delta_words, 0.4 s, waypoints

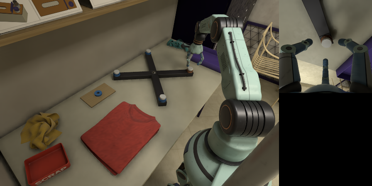R 401 646 991, -1 100 0, 69 0 72, 78, tips 0 -47 146, 40 24 147, -41 24 147. Base. Camera 761, 2 70 71, 100 -4 0

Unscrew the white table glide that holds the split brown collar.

R right 6 down 44 away 3 close 22t500509501i493495500m508495500 B500500500
